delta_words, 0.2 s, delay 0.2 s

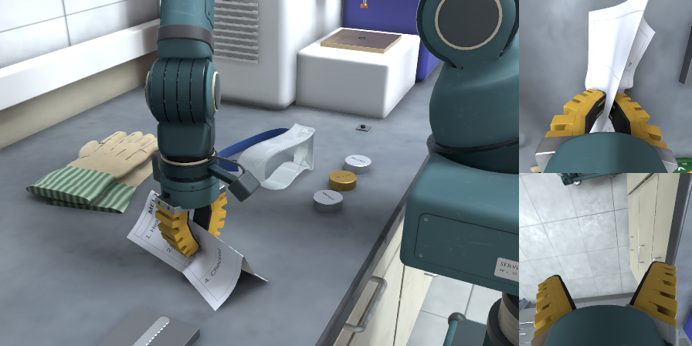R 595 296 1062, 0 100 0, -89 0 46, 87. L -85 398 600, 0 100 0, -72 0 -70, 2. Camera 1229, 0 45 89, 100 1 0

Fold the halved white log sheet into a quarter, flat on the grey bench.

R right 0 L up 34 near 1 tipaway 0 open 3
